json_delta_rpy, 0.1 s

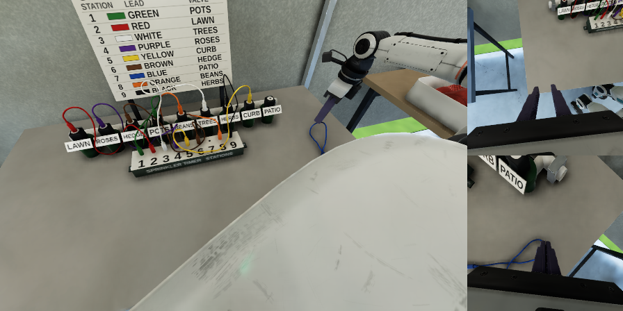R 333 -646 53, 17 3 -98, 11 -99 -1, 1. L 428 367 270, 31 -15 -94, -43 -90 0, 32. Base. Head -41 50. Camera 128 -51 495, 48 -43 -76, -66 -75 0

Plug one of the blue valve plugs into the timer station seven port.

{"right": {"position": {"x": 5.6, "y": -6.3, "z": -9.5}, "rotation": {"roll": -0.1, "pitch": 0.7, "yaw": -0.1}, "grip": 0.00}}
